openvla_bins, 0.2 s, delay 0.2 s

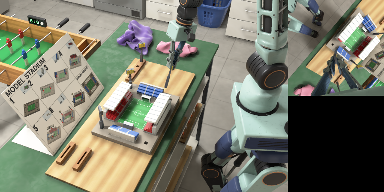R 114 -134 1364, -19 77 61, -82 22 -53, 9. Base. Camera 1016, 0 -74 -67

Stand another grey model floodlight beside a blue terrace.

132 141 133 127 132 133 0 128 128 128
